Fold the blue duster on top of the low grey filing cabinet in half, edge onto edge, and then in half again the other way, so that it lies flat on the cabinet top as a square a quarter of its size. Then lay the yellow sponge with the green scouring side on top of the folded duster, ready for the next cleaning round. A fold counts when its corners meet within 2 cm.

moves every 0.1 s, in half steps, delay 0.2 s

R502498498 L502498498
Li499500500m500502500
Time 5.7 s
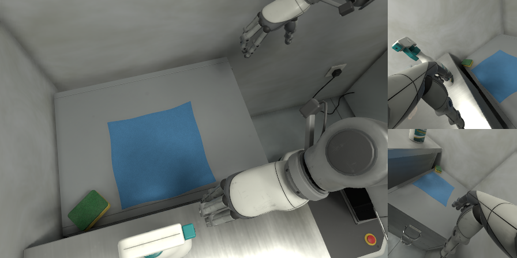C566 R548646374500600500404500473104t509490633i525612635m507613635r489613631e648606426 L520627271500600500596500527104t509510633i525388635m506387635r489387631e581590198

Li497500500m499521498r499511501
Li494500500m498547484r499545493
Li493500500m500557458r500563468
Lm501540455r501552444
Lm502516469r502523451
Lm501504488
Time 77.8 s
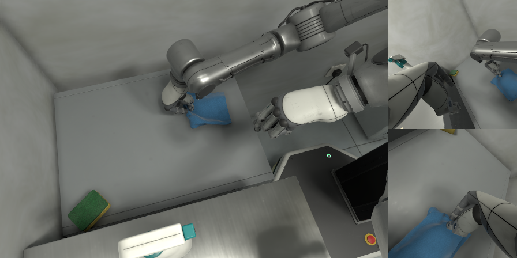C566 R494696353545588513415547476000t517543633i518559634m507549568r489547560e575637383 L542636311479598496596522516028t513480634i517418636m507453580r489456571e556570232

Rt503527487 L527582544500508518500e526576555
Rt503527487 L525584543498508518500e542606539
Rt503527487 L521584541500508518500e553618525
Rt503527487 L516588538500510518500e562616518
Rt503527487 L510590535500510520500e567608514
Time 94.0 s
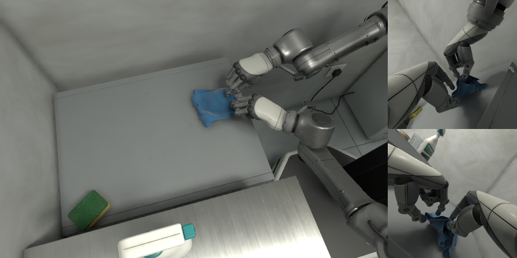C566 R527684361448582475426443465000t517543633i518558635m507548568r489547560e652636405 L533687348438574526568567471013t515470634i517428635m507453579r490456571e601637248

Rt503527487 Lt501492498i501506499m500500499r500500499
Rt503527487 Lt500499500i500502500m499500500r500501500
Rt503527487 Lt500497499i500504499r500501500
Rt503527487 Lt499503501i499499501m500500501r500500501
Rt503527487 Lt500499500i499502500
Rt503527487 Lt500494499i500507499m500500499r500499499
Rt503527487 Lt500500501i500502500m500499500r500499500
Rt503527487 Lt500498499i501503499m500499500
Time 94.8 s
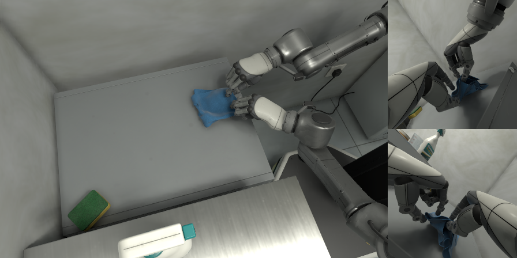C566 R527684361448582475426443465000t517543633i518558635m507548568r489547560e652636405 L533687348438574526568567471009t516467634i516431635m507453580r489457572e601637248

Rt503527487 Lt500492498i501508498m500500498r500500498
Rt503527487 Lt500498500i500502500m500500501r500501500
Rt503527487 Lt500499500i499500500m500501501
Rt503527487 Lt500492498i501507498m500500498r500500498
Rt503527487 Lt500501501i500500501m500500501r500500501
Rt503527487 Lt499503501i499497501m500500501r500500501
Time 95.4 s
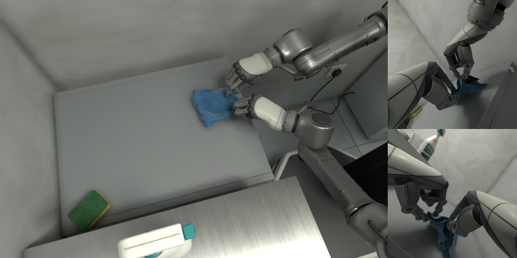C566 R527684361448582475426443465000t517543633i518558635m507548568r489547560e652636405 L533687348438574526568567471000t517462633i517437634m507453580r489457571e601637248

Rt503527487 Lt500494498i501506498m500500499r500499500
Rt503527487 Lt502481493i503518493m500500496r500500497
Rt503527487 Lt499502501i499497501m500500501r500500501
Rt503527487 Lt499501501i499498501m500500502r500500501
Rt503527487 Lt500493498i501506498m500500499r500500499
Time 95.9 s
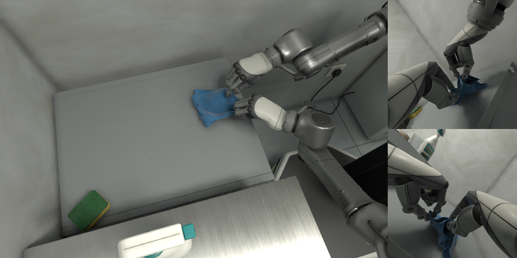C566 R527684361448582475426443465000t517543633i518558635m507548568r489547560e652636405 L533687348438574526568567471000t517458633i518442634m507453577r489456569e601637248

Rt503527487 Lt501484494i502515494m500500496r500500497
Rt503527487 Lt501483494i503516494r500500497
Rt503527487 Lt503474488i505525487m500500497r500500497
Rt503527487 Lt503473487m500500497r500500497
Rt503527487 Lt503473487i505525487m500500497r500500497
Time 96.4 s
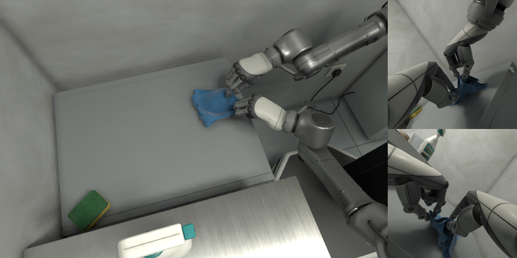C566 R527684361448582475426443465000t517543633i518558635m507548568r489547560e652636405 L533687348438574526568567471000t517458633i518442634m507453576r489456568e601637248

Rt503527487 Lt503473487m500500497r500499497
Rt503527487 Lt503473487m500500497r500499497
Rt503527487 Lt503473487i505526487m500500497r500499497
Rt503527487 Lt503473487m500500497
Rt503527487 Lt503472488m500499497r500499498
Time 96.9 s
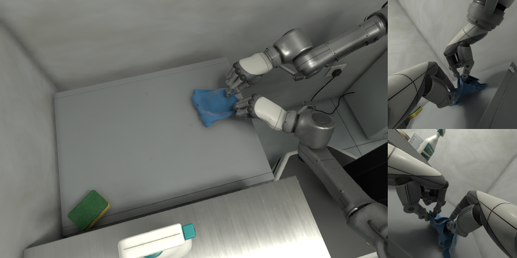C566 R527684361448582475426443465000t517543633i518558635m507548568r489547560e652636405 L533687348438574526568567471000t517457633i518442634m507453571r489455563e601637248

Rt503527487 L502498498502498500500t503472487
R502496498t503527487 L502494498508496501500t503472487r499498499
R500492498t503527487 L502488496516494504500t503472487i505527486
R500490498t503527487 L503486494524492505500t503472487
R500490498t503527487 L501486494528490505500t503472487
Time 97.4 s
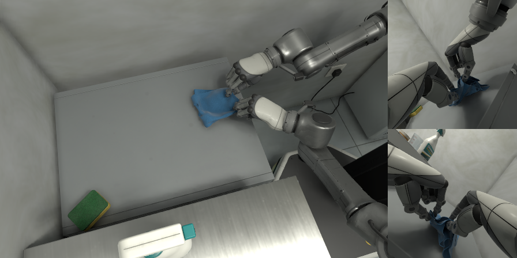C566 R527683361448582475426443465000t517543633i518558635m507548568r489547560e652636405 L533686348437573528569568476000t517457633i518442634m507452568r489453560e602637249

R500488498t503527487 L501484494527490507500t503472487
R500488500t503527487 L503484494527490507500t503472487
R500488500t503527487 L503484494527490507500t503472487
R500490498t503527487 L501484494525490507500t503472487
R500492498t503527487 L500486496524490505500t503472487
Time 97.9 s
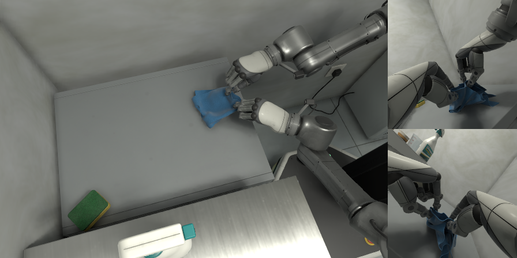C566 R526681361448582476426443465000t517543633i518558635m507548568r489547560e652635406 L533682347430561538566575500000t517457633i518442634m507452568r488453560e604639250

R500492500t503527487 L502488496522492505500t503472487
R502494500t502521491i503479490m500500502r500499502 Lt503472487
R504498500t501508498i501492497m500497505r500498506 L502496498504498500500t503472487
R506500501t499495501i499505501m500499510r500498507 Lt503472487
Ri498504501m500500507r500499506 Lt503472487
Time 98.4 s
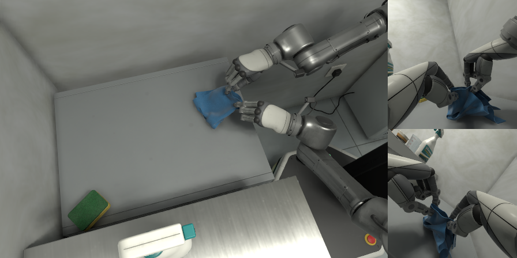C566 R526680361448582475426443465000t517543633i519558635m507548569r489546562e652635407 L532679347426551543562576517000t517457633i518442634m507452568r488453560e607640253

R506498503t499491501i498508501m500500504r500499505 Lt503472487
R506498503t500497500i499503500m500500502r500499504 Lt503472487
R506500503t499496500i499504500m500500502 Lt503472487
Rt499495500i499506500m500500502 Lt503472487
R504500500t499494500m500500502 Lt503472487
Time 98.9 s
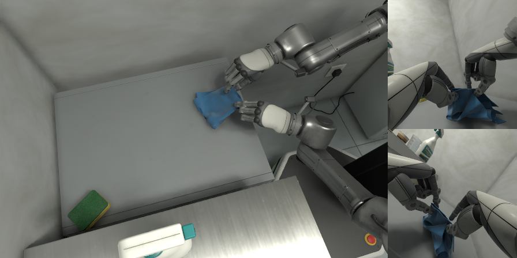C566 R527680362448582475426443465004t516536634i517565636m507547578r489543571e652634407 L532679347426551543563576517000t517457633i518442635m507452568r488453560e607640253

R504498500 Lt503472487
R504498500i500502500 Lt503472487
Lt503472487
Lt503472487
Lt503472487
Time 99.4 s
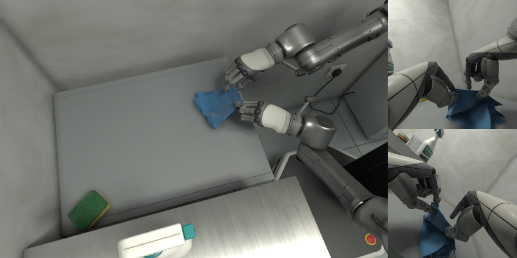C566 R528680362448582475426443465013t515530634i516571636m507547580r489543572e653634407 L532679347426551543563576517000t517457633i518442635m507452568r488453560e607640253

Lt503472487
Lt503472487
Lt503472487
Lt503472487
Lt503472487
Lt503472487
Lt503472487
Lt503472487
Lt503472487
Lt503472487
Lt503472487
R502498500498500500500 Lt503472487
R499500508492500503500 Lt503472487
R498504516483500508500 Lt503472487
R495506522479502510500 Lt503472487
R495506522479502510500 Lt503472487
R495504522481502508500 Lt503472487
R498504518483502508500 Lt503472487
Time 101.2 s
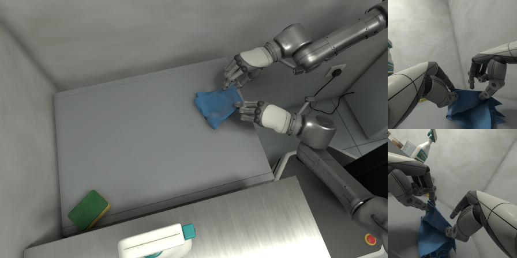C566 R527681364445578468428437470013t515530634i516571636m507547580r489543572e652633410 L532679347426551543563576517000t517457633i518442635m507452568r488453560e607640253

R499502510489500505500 Lt503472487
R502500502496500502500 Lt503472487
R502498500 Lt503472487
Lt503472487
Lt503472487
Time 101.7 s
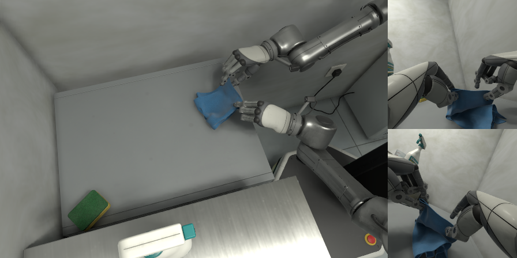C566 R525682369441569458432429481013t515530634i516571636m507547580r489543572e649632412 L532679347426551543563576517000t517457633i518442635m507452568r488453560e607640253

Lt503472487
Lt503472487
Lt503472487
Lt503472487
Lt503472487
Rt500501500i500498500 Lt503472487
R502498498t500502500i500497500 Lt503472487
R504500498t501507499i501493498m500500498r500500498 Lt503472487
Rt500502500i500498500m499500500r499500500 Lt503472487
R506500499t501503500i500498500r500500501 Lt503472487
R506502499t500502501i500498501m500500501r500500501 Lt503472487
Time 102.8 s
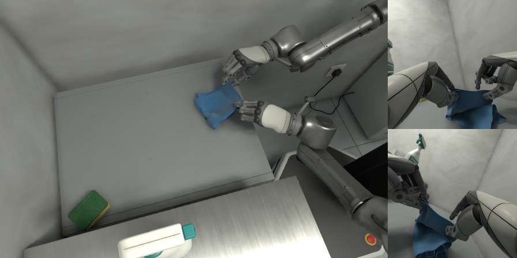C566 R525682369441569458432429481008t516532634i517568635m507547580r489543571e649632412 L532679347426551543563576517000t517457633i518442635m507452568r488453560e607640253

Rt500503500i500496500 Lt503472487
R504500500t500504500i500495500 Lt503472487
R506502501t500505499i500495499r500500499 Lt503472487
Rt501513496i502487495m500500497r500500497 Lt503472487
R504500498t500500501i500499500m500501500r501500500 Lt503472487
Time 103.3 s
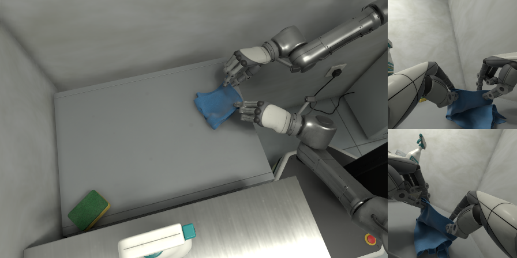C566 R526683369440569458432429481001t516538634i517562636m507547580r489543572e650632412 L532679347426551543563576517000t517457633i518442635m507452568r488453560e607640253

R504500498t500500501i500500501m500500501r500500501 Lt503472487
Rt500507498i501494498m500500501r500500501 Lt503472487
Rt502521492i504480492m500500497r500500497 Lt503472487
R502498500t503529486i505472485 Lt503472487
Rt503529487i505473486m500500496r500500497 Lt503472487
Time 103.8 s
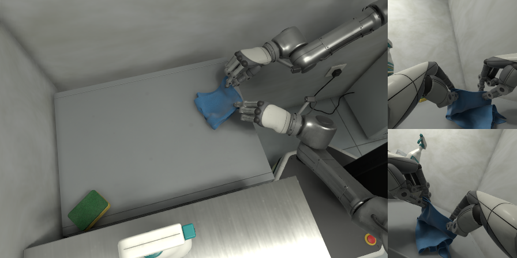C566 R527684369441569458432429481000t517542634i518558635m507547580r489543571e650632412 L532679347426551543563576517000t517457633i518442635m507452568r488453560e607640253

Rt503529487m500500497r500500497 Lt503472487
Rt503528487m500500497r500500497 Lt503472487
Rt503528487i505473486m500500497r500500497 Lt503472487
Rt503529487m500500497r500501497 Lt503472487
Rt503529487m500500497r500501497 Lt503472487
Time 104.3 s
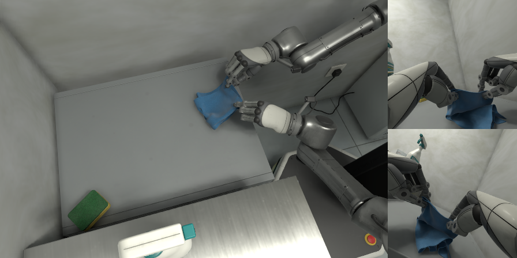C566 R527684369441569458432429481000t517543634i519557635m507547574r490543565e650632412 L532679347426551543562576517000t517457633i518442635m507452568r488453560e607640253

Rt503529486i506472485m500500497 Lt503472487
Rt503529486m500500497r499501498 Lt503472487
Rt503528486m500501497 Lt503472487
Rt503529486r500501499 Lt503472487
Rt504529486r500502499 Lt503472487
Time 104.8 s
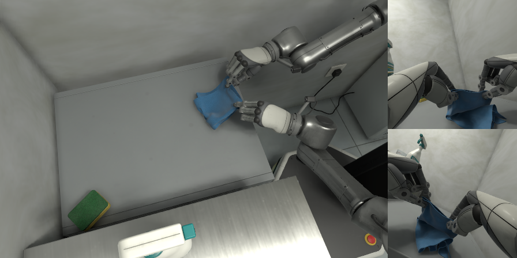C566 R527684369440569458432429481000t517543634i518557635m507548569r489545561e650632412 L532679347426551543562576517000t517457633i518442635m507452568r488453560e607640253

Rt504529486 Lt503472487
Rt504529486 Lt503472487
Rt504529486 Lt503472487
Rt504529486 Lt503472487
Rt504529486 Lt503472487
Rt504529486 Lt503472487
Rt504529486 Lt503472487
Rt504529486 Lt503472487
R502496498t504529486 L502496498t503472487
R502482498502502502500t504529486 L500484498500500498500t503472487
R500464496502502504500t504529486 L500468496502500496500t503472487
R501446494503504504500t504529486 L501450494503502492500t503472487e487498470
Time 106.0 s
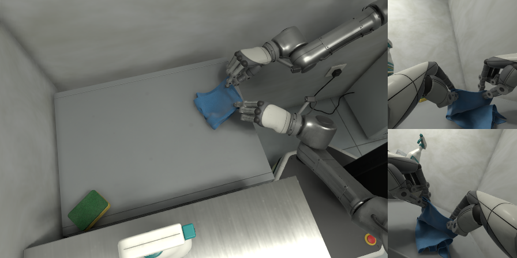C566 R527683369441569458432429481000t517543634i518557635m507549568r489547560e650632412 L532679347426551543563576517000t517457633i518442635m507452568r488453560e607640253

R501434494503504506500t504529486 L501438494505502491500t503472487e486496466
R503428494503504506500t504529486 L503432494505500491500t503472487e491498471
R504428497501504508500t504529486 L506430497503500490500t503472487
R510428497501504508500t504529486 L510430499503500492500t503472487
R514428500501502508500t504529486 L514432500503500494500t503472487
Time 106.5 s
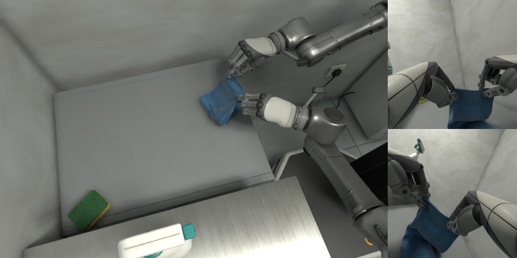C566 R527669368436567462434427481000t517543634i518557635m507549568r489547560e656631410 L532666346430555545568570519000t517457633i518442635m507452568r488453560e605640245

R518428500499502510500t504529486 L518432500503500494500t503472487e499498494
R522432501497500510500t504529486 L522434501503500494500t503472487e496496498
R526432501497500510500t504529486 L526436503502500496500t503472487e482488500
R530434504497500510500t504529486 L532438506502500496500t503472487e462478499
R539442507497500510500t504529486 L541448507t503472487e461476505
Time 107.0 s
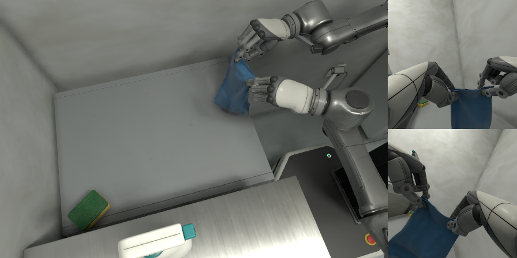C566 R530650368431562463439422483000t517543634i518557635m507549568r489547560e664628409 L536648346435560547574565520000t517457633i518442634m507452568r488453560e605640242

R549454510497500508500t504529486 L551460510500500498500t503472487e486492514
R561472513t504529486 L559476513t503472487e512506522
R567488514500500504500t504529486 L563492516t503472487e535522524
R557498513t504529486 L553500512t503472487
R541502509t504529486 L539502509t503472487
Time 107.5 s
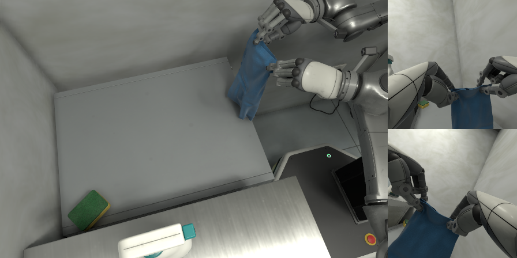C566 R542636371427557462444419485000t517543634i518557635m507549568r489547560e676619410 L548636349437561548575562520000t517457633i518442634m507452568r488453560e600637244

R522502505t504529486 L522502505500500498500t503472487
Rt504529486 Lt503472487
Rt504529486 Lt503472487
Rt504529486 Lt503472487
Rt504529486 Lt503472487
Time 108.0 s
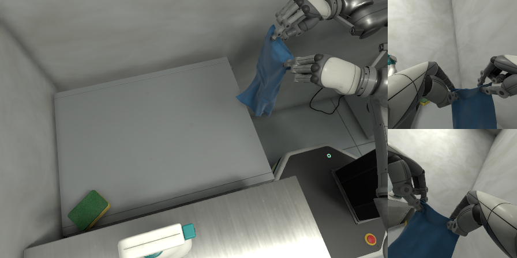C566 R551636374426556463445418485000t517543634i518557635m507549568r489547560e684612410 L557636351437561548576562520000t517457633i518442634m507452568r488453560e606640247

Rt504529486 Lt503472487
Rt504529486 Lt503472487
Rt504529486 Lt503472487
Rt504529486 Lt503472487
Rt504529486 Lt503472487
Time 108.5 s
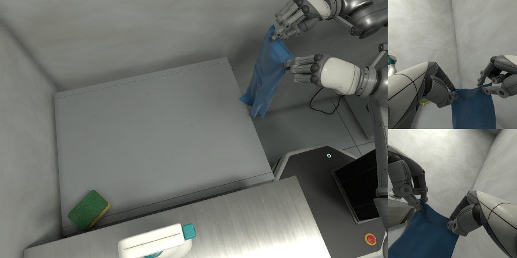C566 R551636374426556462445418485000t517543634i518557635m507549568r489547560e684612410 L556636351437561548576562520000t517457633i518442634m507452568r488453560e606640247

Rt504529486 Lt503472487
Rt504529486 Lt503472487
Rt504529486 Lt503472487
Rt504529486 Lt503472487
Rt504529486 Lt503472487
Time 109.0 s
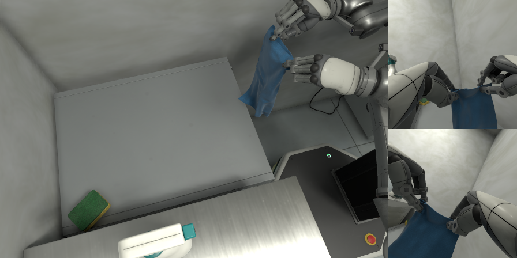C566 R551637374426556462445418485000t517543634i518557635m507549568r489547560e684612410 L556637351437561548576562520000t517457633i518442634m507452568r488453560e606640247

Rt504529486 Lt503472487
Rt504529486 Lt503472487
Rt504529486 Lt503472487
Rt504529486 Lt503472487
Rt504529486 Lt503472487
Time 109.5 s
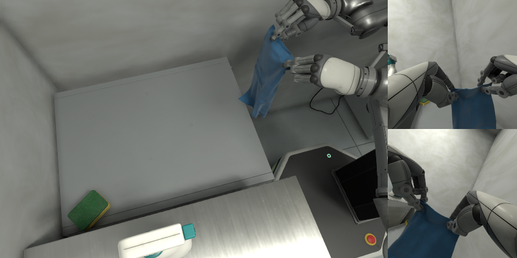C566 R551637374426556462445418485000t517543634i518557635m507549568r489547560e684612410 L556637351437561548576562520000t517457633i518442634m507452568r488453560e606640247

Rt504529486 Lt503472487
Rt504529486 Lt503472487
Rt504529486 Lt503472487
Rt504529486 Lt503472487
Rt504529486 Lt503472487
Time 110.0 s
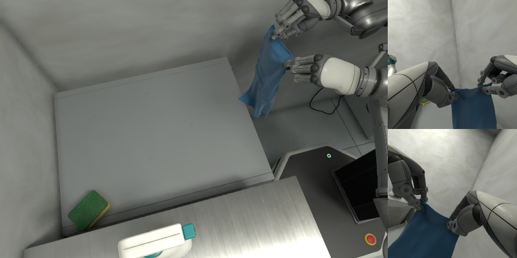C566 R551637374426556462445418485000t517543634i518557635m507549568r489547560e684612410 L556637351437561548576562520000t517457633i518442634m507452568r488453560e606640247

Rt504529486 Lt503472487
Rt504529486 Lt503472487
Rt504529486 Lt503472487
Rt504529486 Lt503472487
Rt504529486 Lt503472487
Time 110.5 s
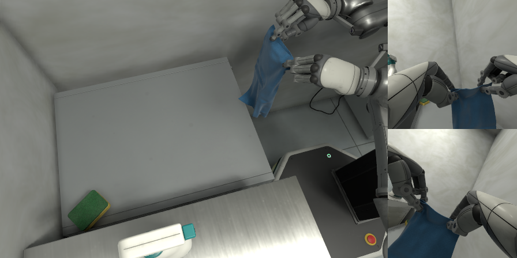C566 R551637374426556462445418485000t517543634i518557635m507549568r489547560e684612410 L556637351437561548576562520000t517457633i518442634m507452568r488453560e606640247

Rt504529486 Lt503472487
Rt504529486 Lt503472487
Rt504529486 Lt503472487
Rt504529486 Lt503472487
Rt504529486 Lt503472487
Rt504529486 Lt503472487
Rt504529486 Lt503472487
Rt504529486 Lt503472487
Rt504529486 Lt503472487
Rt504529486 Lt503472487
Rt504529486 Lt503472487
Rt504529486 Lt503472487
Rt504529486 Lt503472487
Rt504529486 Lt503472487
Rt504529486 Lt503472487
Rt504529486 Lt503472487
Rt504529486 Lt503472487
Rt504529486 Lt503472487
Rt504529486 Lt503472487
Rt504529486 Lt503472487
Rt504529486 Lt503472487
Rt504529486 Lt503472487
Rt504529486 Lt503472487
R502500498t504529486 L502500498t503472487
R500512498500500496500t504529486 L500512498502500498500t503472487
R496528498503500492500t504529486 L496528498503498494500t503472487
R494540497503498490500t504529486 L492542499503498490500t503472487
R490548497504498486500t504529486 L490548499503500488500t503472487e507502495
R484548496504500484500t504529486 L485550494504500484500t503472487e503500492
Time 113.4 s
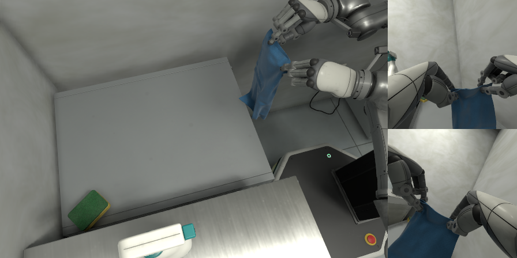C566 R550640374428559463443420484000t517543634i518557635m507549568r489547560e683613411 L556640351438562548577560522000t517457633i518442634m507452568r488453560e607641246

R477546493504500484500t504529486 L477546491504500480500t503472487e503502492
R469540490504500484500t504529486 L469540490505500478500t503472487e498500496
R463534490506500483500t504529486 L461534489503498478500t503472487e481490494
R457526489506500485500t504529486 L455528487503498476500t503472487e461478491
R453524486504500486500t504529486 L451524486503498476500t503472487e451472488
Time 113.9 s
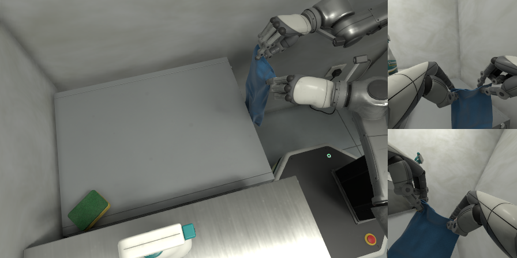C566 R544654372438570464431430481000t517543634i518557635m507549568r489547560e675618412 L549654350450570550586545524000t517457633i518442634m507452568r488453560e608642245

R454520484504502486500t504529486 L451520486503500476500t503472487e449468486
R454518484504502486500t504529486 L450518484503500476500t503472487e457472487
R451516486503500488500t504529486 L450516484505498478500t503472487e471480490
R451514486503500490500t504529486 L449516486505500478500t503472487e479484493
R451514486505500491500t504529486 L449514486505500478500t503472487e478482495
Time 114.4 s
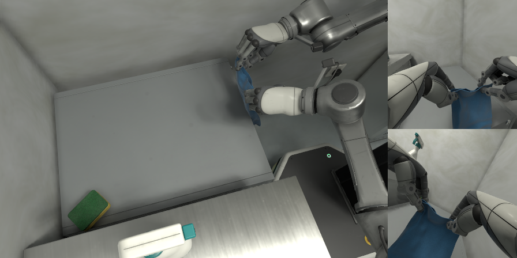C566 R531662368448579467423440479000t517543634i518557635m507549568r489547560e661627413 L536662346466578553594523526000t517457633i518442634m507452568r488453560e597635241

R451516486505500489500t504529486 L450516484505500478500t503472487e476482497
R449514486503500488500t504529486 L450516484504500480500t503472487e476480497
R449514486503500488500t504529486 L448516482504500480500t503472487e474478499
R449512486503500488500t504529486 L448514482504500480500t503472487e473476503
R452512484503500488500t504529486 L450514484504498480500t503472487e473476505
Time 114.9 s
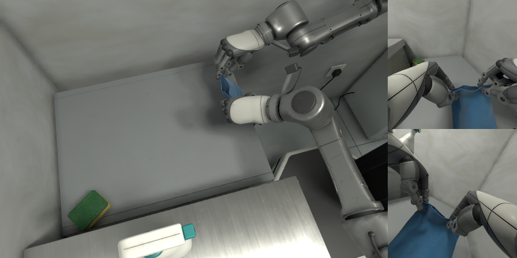C566 R517667365457585469417449477000t517543634i518557635m507549568r489547560e644632414 L522667343482581556596503527000t517457633i518442634m507452568r488453560e591630240

R452512484506502487500t504529486 L450512484504498480500t503471487
R449512486506502487500t504529486 L448512484504500480500t503471487
R448510484504500486500t504529486 L448512484506500481500t503471487e461460507
R448508484504500486500t504529486 L448510484506500483500t503471486e453446504
R447504486504500486500t504529486 L448506482504500486500t503471486i505527486e451442508
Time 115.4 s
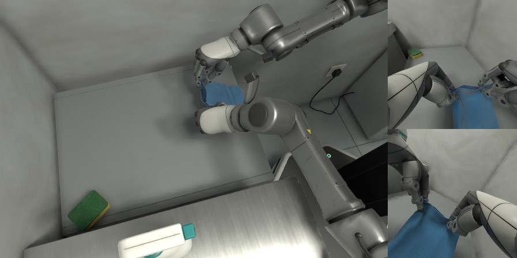C566 R504671362466590473412460476000t517543634i518557635m507549568r489547560e625635413 L509671339496580560595485527000t517457634i518442634m507452568r488453560e584623241

R449502486506500487500t504529486 L448504482501500488500t503471486e454442515
R448500484505500489500t504529486 L448502482501500488500t503471486e457442521
R448500484503500488500t504529486 L448498484501500490500t503471486e464442528
R453498486503500488500t504529486 L454496484501500494500t503471486e470446531
R461496487503500490500t504529486 L463496488500498496500t503471486e476452531
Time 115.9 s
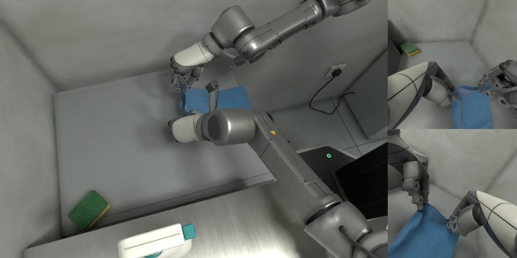C566 R488674357479595476407473474000t517543634i518557635m507549568r489547560e604634412 L493674335508577563592469525000t517457634i518442635m507452568r488453560e572609243

R479494491t504529486 L479496489500498496500t503471486
Rt504529486 L495494495t503471486
Rt504529486 Lt503471486
Rt504529486 Lt503471486
Rt504529486 Lt503471486
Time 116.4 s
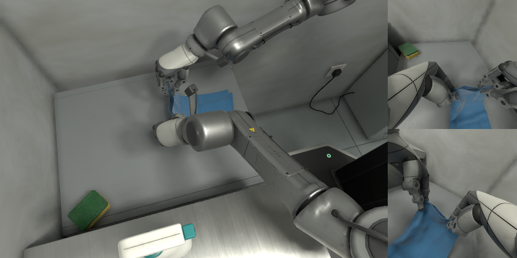C566 R481674355485596478406479474000t517543634i518557635m507549568r489547560e593631410 L486674333511576564590465526000t517457634i518442635m507452568r488453560e566599248

Rt504529486 Lt503471486
Rt504529486 Lt503471486
Rt504529486 L504498498t503471486
Rt504529486 Lt503471486
Rt504529486 Lt503471486
Rt504529486 Lt503471486
Rt504529486 Lt503471486
Rt504529486 Lt503471486
Rt504529486 Lt503471486
Rt504529486 Lt503471486
Rt504529486 Lt503471486
Rt504529486 Lt503471486
Rt504529486 Lt503471486
Rt504529486 Lt503471486
Rt504529486 Lt503471486
Rt504529486 Lt503471486
Rt504529486 Lt503471486
Rt504529486 Lt503471486
Rt504529486 Lt503471486
R514494502500500504500t504529486 L516494502500500504500t503471486e499498490
R531492508499500508500t504529486 L536490506497502510500t503471486e501504472
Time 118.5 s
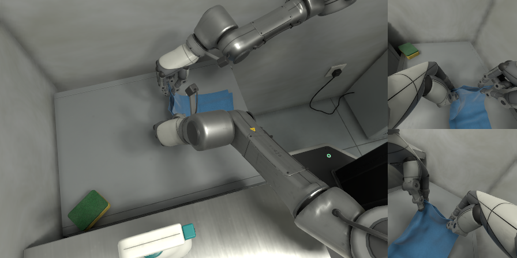C566 R481674355485596478406479474000t517543634i518557635m507549568r489547560e593631410 L486674333511576564590466526000t517457634i518442635m507452568r488453560e566599248

R547490512497500512500t504529486 L549488510496502514500t503471486e508516467
R555490513496500516500t504529486 L555488511498500516500t503471486e514526469
R557494513496500516500t504529486 L559492513498500516500t503471486e517532476
R555498515496500514500t504529486 L559498515496502518500t503471486e520534482
R555504515497500512500t504529486 L557502515496502518500t503471486e523536491
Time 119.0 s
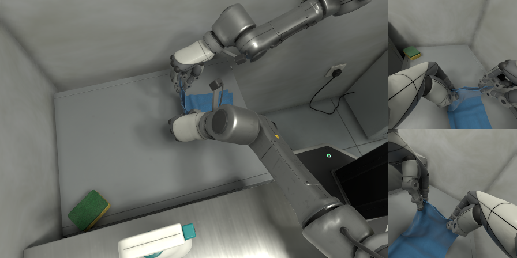C566 R491672358475594476408469474000t517543634i518557635m507549568r489547560e605633412 L496672335502579562594477526000t517457634i518442635m507452568r488453560e568602241

R555508515497500510500t504529486 L557504515496500516500t503471486e525536495
R551508512497500510500t504529486 L553506512498500516500t503471486e524534499
R543506509497500508500t504529486 L547506512498500514500t503471486
R528504505t504529486 L531504508499500508500t503471486
R512502501500500502500t504529486 Lt503471486
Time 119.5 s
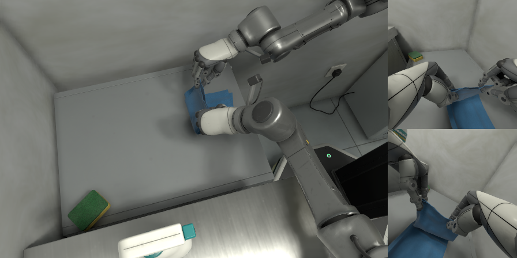C566 R504673362466590473412459476000t517543634i518557635m507549568r489547560e624635413 L510673339490581558596493527000t517457634i518442635m507452568r488453560e574611237

Rt504529486 Lt503471486
Rt504529486 Lt503471486
Rt504529486 L502498498t503471486
Rt504529486 Lt503471486
Rt504529486 Lt503471486
Rt504529486 Lt503471486
R504500498t504529486 L504500498500500502500t503471486
